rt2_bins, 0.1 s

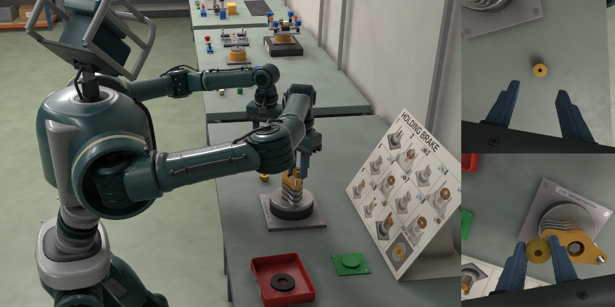R 521 -61 170, 0 0 -100, -42 91 0, 28. L 527 187 141, 1 0 -100, -77 64 0, 47. Base. Camera -27 -1226 883, 27 85 -46, 95 -31 -1

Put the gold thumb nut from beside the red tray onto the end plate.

0 129 131 124 128 128 128 252 128 129 111 128 128 132 147 128 128 128
